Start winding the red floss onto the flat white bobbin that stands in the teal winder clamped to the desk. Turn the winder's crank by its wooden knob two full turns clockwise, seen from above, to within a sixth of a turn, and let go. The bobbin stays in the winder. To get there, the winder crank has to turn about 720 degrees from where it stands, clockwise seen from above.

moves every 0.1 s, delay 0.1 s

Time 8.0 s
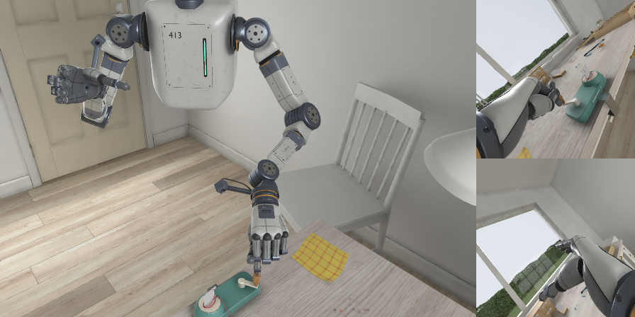C531 R433557414576491435437463431096t515488623i521606624m504606625r487607622l472604602e390613509 L514646382501586450498550586000t537417587i521446626m506466576r491467567l481466561e546606486

L486499484
L482499488
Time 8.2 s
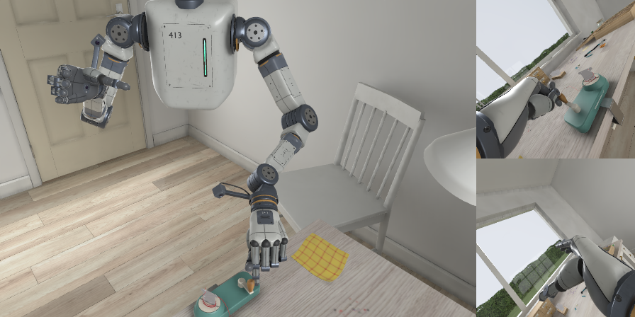C531 R433557414576491435437463431096t515488623i521606624m504606625r487607622l472604602e390613509 L512646378501586450498550586000t537417587i521446626m506466576r491467567l481466561e543606483

L479500494e487502491
L478500501
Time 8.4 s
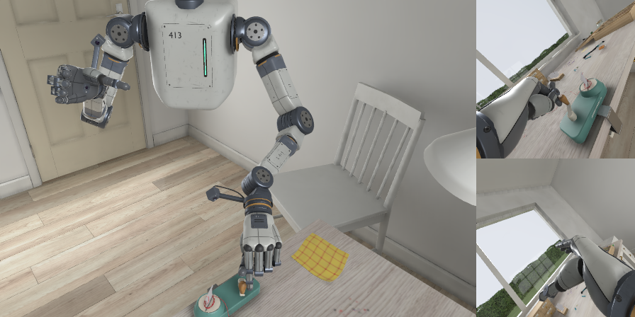C531 R433557414576491435437463431096t515488623i521606624m504606625r487607622l472604602e390613509 L508646375501586450498550586000t537417587i521446626m506466576r491467567l481466561e540606480

L480500508
L482500514
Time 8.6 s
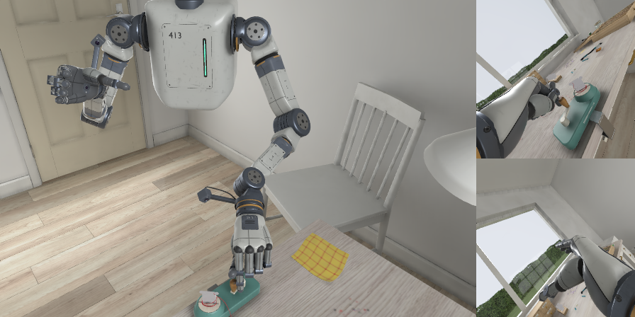C531 R433557414576491435437464431096t515488623i521606624m504606625r487607622l472604602e390613509 L504646375501586449498551586000t537417587i521446626m506466576r491467567l481466561e537607478

L488500518
L493500520
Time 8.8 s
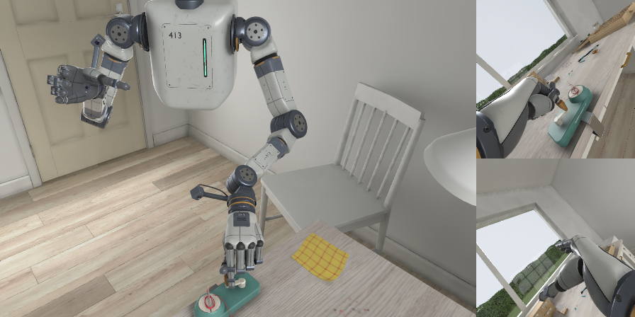C531 R433557414576491435437463431096t515488623i521606624m504606625r487607622l472604602e390613509 L500646378501586449498551586000t537417587i521446626m506466576r491467567l481466561e536609480

L500500521
L507500521
